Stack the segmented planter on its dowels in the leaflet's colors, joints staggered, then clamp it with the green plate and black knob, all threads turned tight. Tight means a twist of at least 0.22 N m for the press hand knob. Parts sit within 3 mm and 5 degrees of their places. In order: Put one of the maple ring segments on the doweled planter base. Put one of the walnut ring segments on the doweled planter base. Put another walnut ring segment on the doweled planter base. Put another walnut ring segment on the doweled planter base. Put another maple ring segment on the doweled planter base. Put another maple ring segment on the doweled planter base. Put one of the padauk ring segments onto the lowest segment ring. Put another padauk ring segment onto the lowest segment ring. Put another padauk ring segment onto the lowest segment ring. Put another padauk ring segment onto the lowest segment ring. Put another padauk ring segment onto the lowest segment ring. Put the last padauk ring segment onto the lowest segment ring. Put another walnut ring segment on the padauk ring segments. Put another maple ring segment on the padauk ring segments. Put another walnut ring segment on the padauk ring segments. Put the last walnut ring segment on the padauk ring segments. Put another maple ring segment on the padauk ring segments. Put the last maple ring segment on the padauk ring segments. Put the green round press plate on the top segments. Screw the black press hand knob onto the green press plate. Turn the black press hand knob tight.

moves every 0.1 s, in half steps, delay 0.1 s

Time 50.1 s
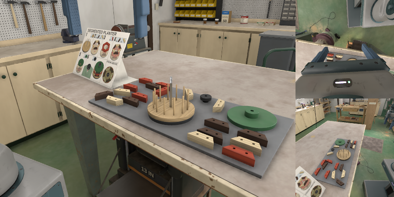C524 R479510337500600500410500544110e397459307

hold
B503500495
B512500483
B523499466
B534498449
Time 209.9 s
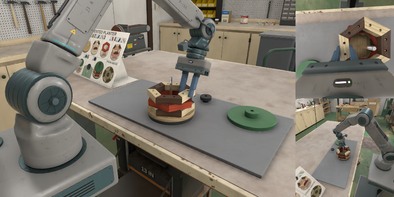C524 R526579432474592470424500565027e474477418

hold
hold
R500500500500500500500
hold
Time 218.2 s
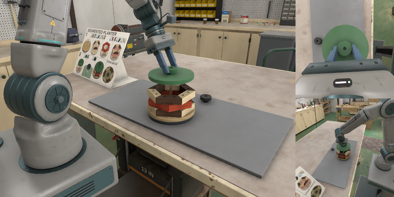C524 R514559442537588471437500422045e448459400

R500528500
R500534500
R500536500
R500534500
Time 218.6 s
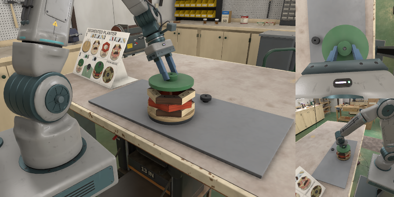C524 R514565442537588471437500422045e450460403

R500528500
R498518498
R498510498
hold
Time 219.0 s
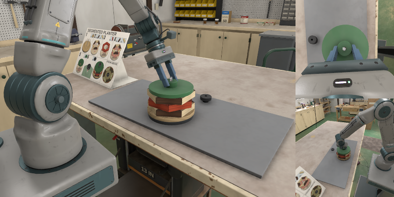C524 R514571442537588471437500422045e451462407

hold
R502502500500500500515
hold
hold
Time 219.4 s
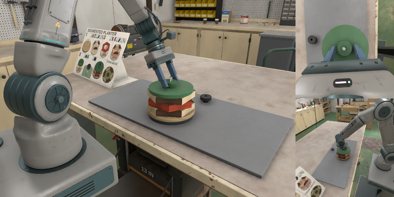C524 R514571442537588470437500422060e452462407

hold
R498494500
R500470500
R502444502
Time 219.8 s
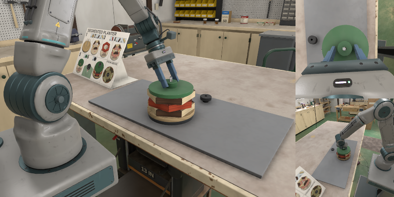C524 R514570442537588471437500422060e452462407

R511432506503500503500
R524436517506500509500
R550464534511500514500
R572496548517500521500
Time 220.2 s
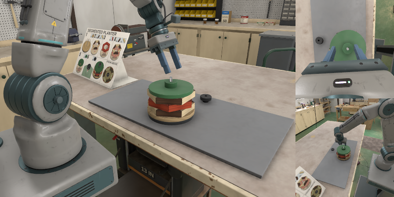C524 R518557445533590474437500422060e450459401

R588526559520500526500
R597542563520500528500
R600558565522500528500
R597568563522498528503
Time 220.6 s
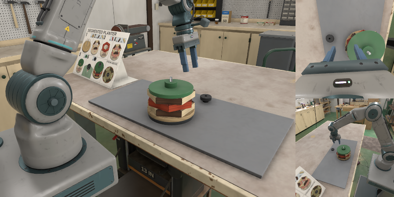C524 R536562457516598486437499422060e466467408

R581572552519498523500
R562572540516500517505
R534568525510500510500
R517560511
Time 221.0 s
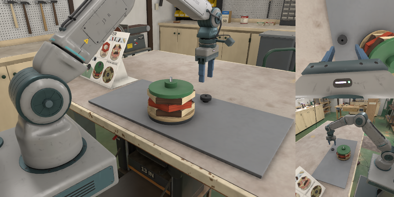C524 R552577466501600499438499422066e487485414

R503544503
R500526502502500500500e502508510
R498516500
R500510500
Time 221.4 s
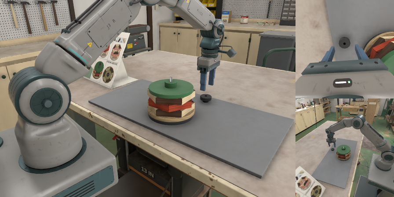C524 R553585467500600500438500421066e491490416

hold
hold
R500500500
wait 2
R498504500500492500500
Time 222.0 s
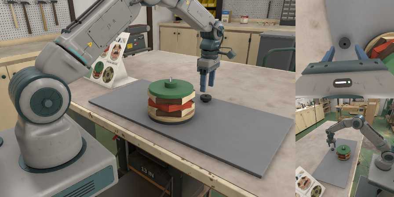C524 R553586467500600500438500421066e491491417

R496508501500484500500
R496518501500478500500
R498526500500476500500
R498534502500480500500
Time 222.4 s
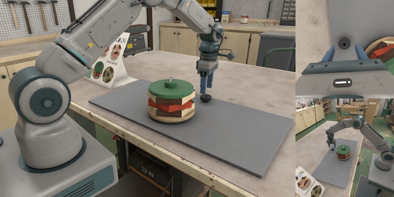C524 R553589468500600500448500414066e492491417

R498540500500488500500
R498538500500494500500
R498532500
R498522500
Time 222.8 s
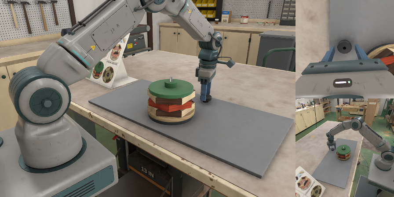C524 R553597468500600500455500410066e494495418

R500512500500500500469
hold
R500500500
hold
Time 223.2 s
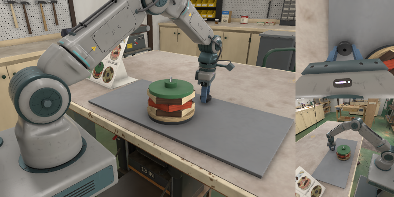C524 R553599468500600500456500410045e495496418

R500498500
R500488500
R500472500
R500446500
R498424498
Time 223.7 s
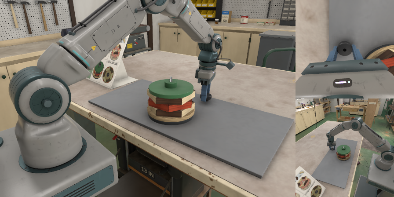C524 R553596468500600500455500410045e494495418

R488408490500494500500
R471400480500486500500
R443396463500472500500
R419398446500460500500
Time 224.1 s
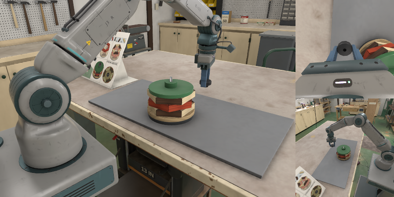C524 R550578466500600500460500408045e489485413

R399412431500450500500
R390430427498446502500
R393458431498448502500
R405480437498454502500
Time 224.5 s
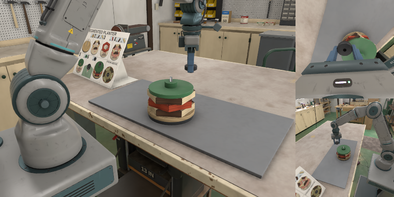C524 R530560453501600501492501400045e472465397

R429494454500466502500
R457500470500478500500
R481506488498488500500
R495510495
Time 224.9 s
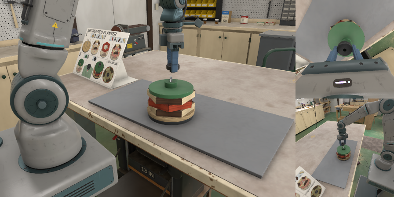C524 R514557444501600501518501402045e460458388

R500510500
R500506500
R500504500
hold
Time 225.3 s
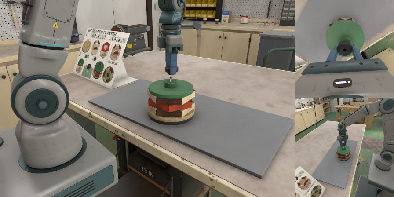C524 R514559443500600500520500402045e460458388

R500502500
hold
hold
R500500500
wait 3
R500500498
R497500497
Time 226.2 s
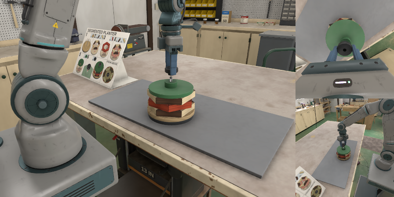C524 R514560443500600500520500402045e460458388

R497502497
R497504497
R499506496
R500506498
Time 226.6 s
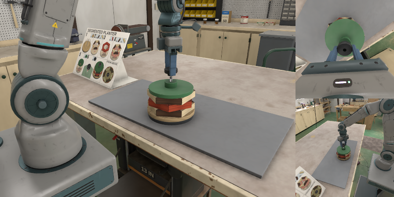C524 R513560443500600500520500402045e460458388

R500508500
R500510500
R500512500
R500512498
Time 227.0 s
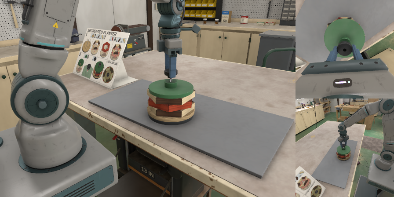C524 R513562443500600500520500402045e461458388

R500510498
R500508498
R500508498
R500498498500500500500
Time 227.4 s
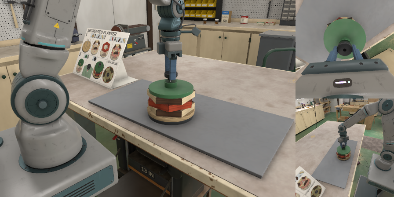C524 R513564443500600500520500402045e462459389

hold
hold
hold
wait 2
R499500496500516500500
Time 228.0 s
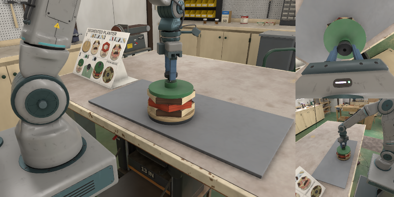C524 R513564443500600500520500402045e462459389

R499500496500536500500
R499502496500568500500
R499502496500596500500
R499502496500614500500
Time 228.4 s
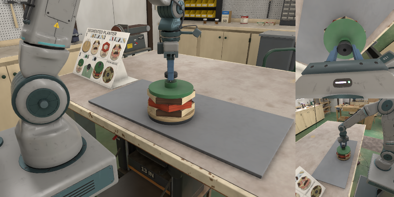C524 R513564443500600500485500401045e461458390

R499502496500620500500
R499502494500622500500
R499502494498622500500
R496502493498624500500
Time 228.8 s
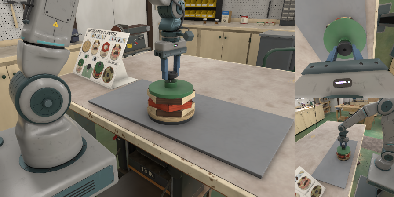C524 R513564443500600500415500447045e459458392

R496502493498624500500
R496502491498624500500
R494502491498622500500
R494502491498622500500
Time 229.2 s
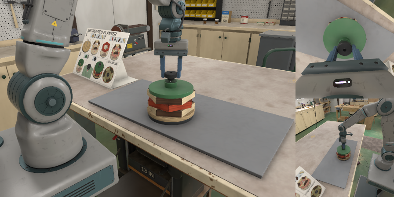C524 R514564443500600501405500532045e457458394

R494502491496624501500
R492502491496624501500
R492502491496624501500
R491502494497622503500
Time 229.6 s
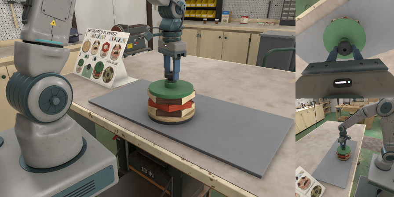C524 R514564443501600501465499594045e455459396

R491502494498622502500
R491502494498622502500
R489502496498622502500
R489502498498618502500
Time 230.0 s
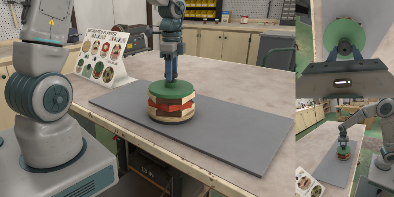C524 R514564443501600501550499587045e453459399

R489502498498610502500
R492502500498584502500
R492502500498554502500
R492502500500526502500
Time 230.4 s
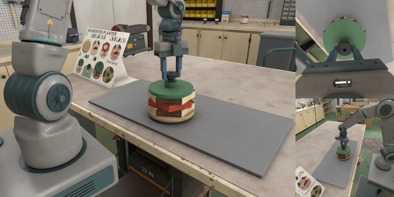C524 R514564442501600500594499535045e451459401

Re496502509
R494502499498502502500
hold
hold
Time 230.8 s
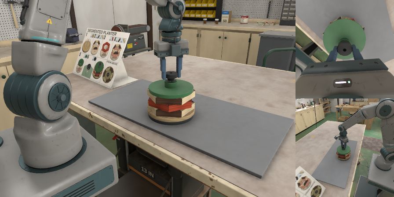C524 R514564442501600500596499528045e450459403

R494502501500500502512
R494502501500498502500
R498500502500482502500
R500500500498462502500
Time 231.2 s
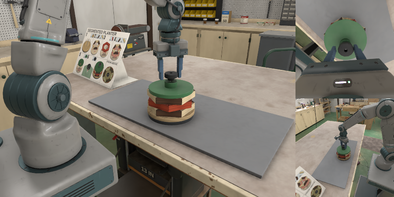C524 R513565443500600500595499530057e450459403

R500500500500430500500
R500500500500402500500
R500500500500386502500
R502500500500380502500
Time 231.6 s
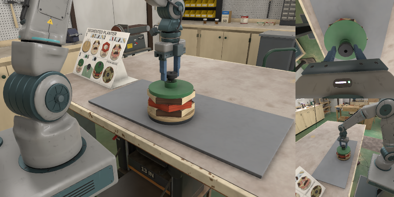C524 R513565443500600500565500576057e451459401

R500500500502380500500
R500500498502380500500
R500500500500378500500
R502500500500378500500
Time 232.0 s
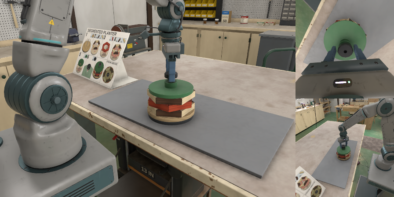C524 R513565442500600500483500598057e454459398

R500500500500378502500
R500498500500380502500
R500500502500380500500
R500500500500378500500
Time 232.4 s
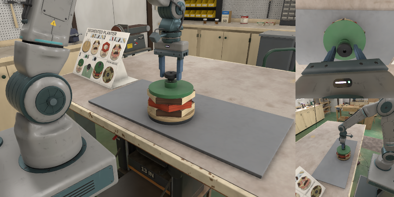C524 R513565443500600500413500549057e456459395

R500500500500378500500
R500500500502378502500
R500500500502380502500
R500500500500380500500
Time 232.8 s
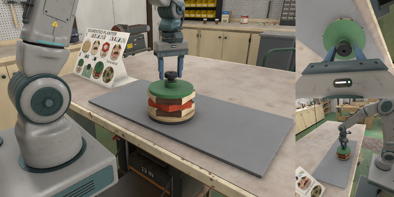C524 R513565443500600500407500463057e459458393

R500500500500382500500
R500500500500388500500
R500500500502414500500
R500500500502444500478
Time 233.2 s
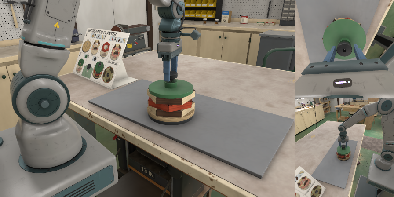C524 R513565443500600500464500407057e461459390

R500500500500472500500
hold
hold
R500500498500506500500
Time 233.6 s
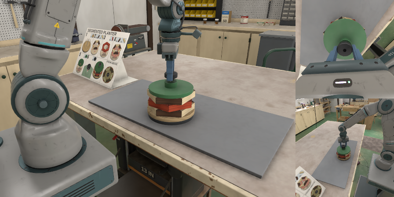C524 R513565443500600500481500402045e462459389

R500500498500526500500
R500500498498550500500
R500500498498582500500
R500500498498608500500
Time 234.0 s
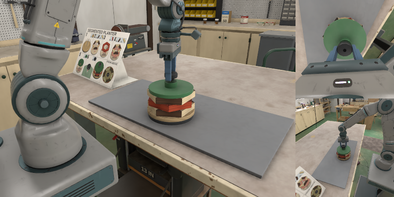C524 R513565443500600500458500409045e461459390

R499500496498620500500
R499500496498622500500
R499500494498624500500
R499500494498624500500
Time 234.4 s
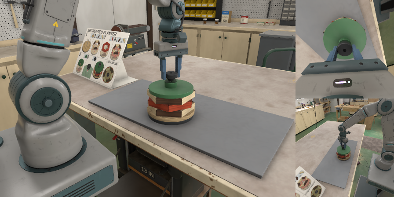C524 R514565443500600500404501473045e459458392

R497500495498622500500
R497500495498622500500
R496500493498622500500
R494500493498624502500e483502518
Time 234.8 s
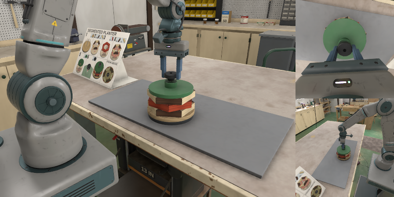C524 R514565443501600501418500557045e457458395

R494500493498624502500e483502518
R493500495498622502500
R493500495498622502500
R493500495498622502500
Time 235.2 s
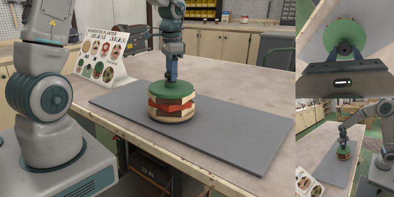C524 R514565443501600501492500600045e454459398

R493500497498622502500
R493500497498624502500
R493500497498624502500
R494500499498618502500
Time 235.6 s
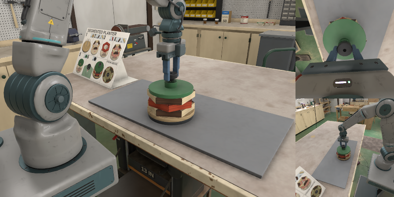C524 R514565443501600500572499569045e452459401

R494500499498596502500
R494500501498570502500
R494500501500540502500
hold
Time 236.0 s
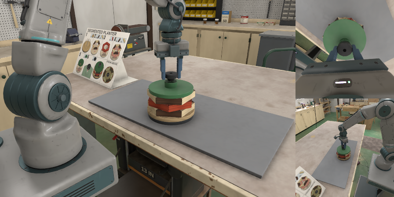C524 R514565442501600500599499514045e450460403

hold
hold
R498500500500500500500
hold
hold
hold
R500500500
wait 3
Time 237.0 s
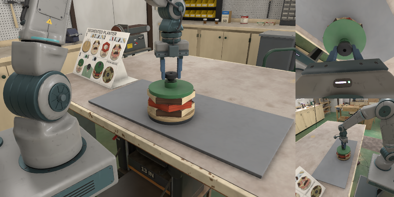C524 R514565442501600500599499511045e449460404

R500500500500500500511
R498500500
R497500503
R497500503500500502500
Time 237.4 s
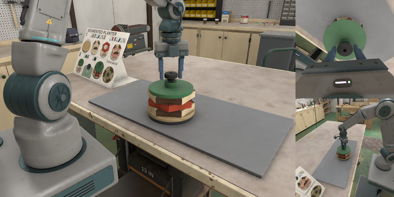C524 R513565443501600500599499511056e449460404

R498500500500496502500
R502500500500480500500
R502500500500458500500
R500500500500428500500
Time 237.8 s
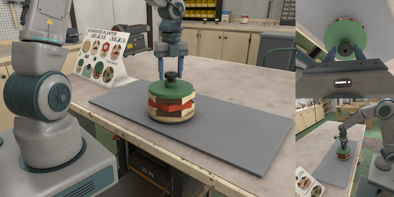C524 R513565443500600500598500521056e450460404

R500500498500400500500
R500500498500386500500
R500500500500380502500
R500500500500378502500
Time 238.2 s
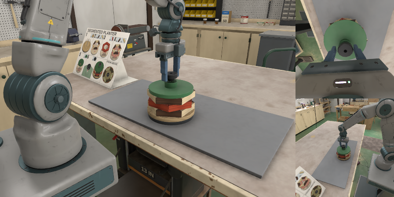C524 R513565443500600500560500580056e452459401

R502500500500378500500
R500498500502380500500
R500498500502380502500
R500500500500380502500
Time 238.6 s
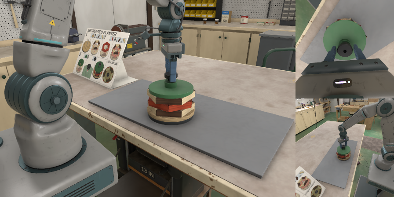C524 R513565443500600500476500597056e454459398

R500500500500378500500
R500500500500378500500
R500500500500378500500
R500500500500380500500
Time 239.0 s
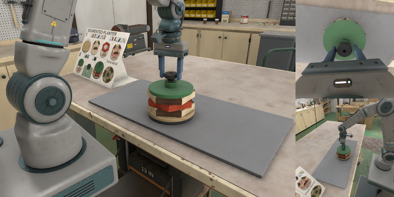C524 R513565443500600500410500543056e457459395

R500500500500380500500
R500500500502378502500
R500500500502378502500
R502500500500382500500
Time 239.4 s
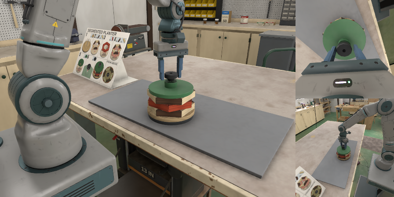C524 R513565443500600500410500457056e459459392

R500500500500392500500
R500500500500418500500
R500500500500446500478
R500500500500474500500
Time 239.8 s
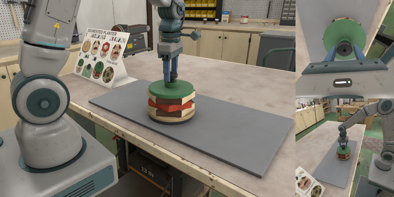C524 R513565443500600500458500409056e461459390

hold
hold
R498500498500506500500
R498500498500526500500
